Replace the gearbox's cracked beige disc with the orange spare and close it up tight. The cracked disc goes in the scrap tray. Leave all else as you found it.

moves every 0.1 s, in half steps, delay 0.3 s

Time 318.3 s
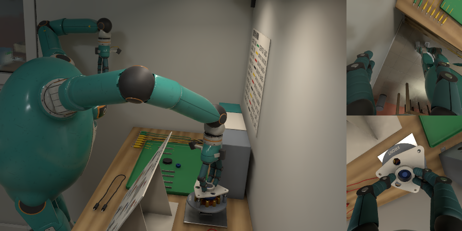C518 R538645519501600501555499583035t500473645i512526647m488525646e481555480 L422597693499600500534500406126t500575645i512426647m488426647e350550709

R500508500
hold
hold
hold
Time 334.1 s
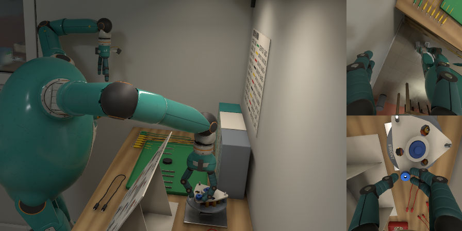C518 R529647508500600500600500504024t500479645i512520647m488520647e471562468 L422597693499600500534500406126t500575645i512426647m488426647e350550709

R500500500
hold
hold
hold
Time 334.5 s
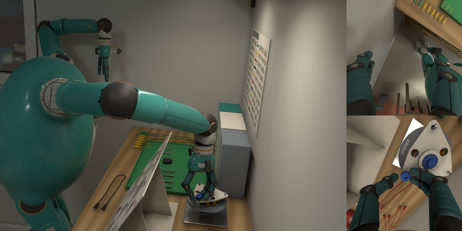C518 R529647507500600500590500543024t500479645i512520647m488520647e471562468 L422597693499600500534500406126t500575645i512426647m488426647e350550709

R500500500500504498500t500507500i500495500m500495500
R500500500500506498500t500509500
R500500500500508500500t500504500i500495500m500495500
R500500500500516502500t500499500i500495500m500495500
R500500502500552500500t500501500i500499500m500499500
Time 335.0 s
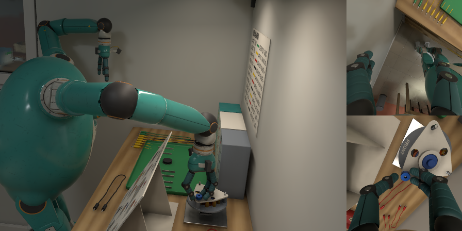C518 R529647508500600500591500541019t500482645i512518647m488519647e471562468 L422597693499600500534500406126t500575645i512426647m488426647e350550709

R499500502500592500500t500506499i500497499m500497499
R499500502500610500500t500511497i500495498m500495498e501494504 Le500500498
R500500502500614500500t500512495i500493497m500491496
R500500502500616500500i500492497
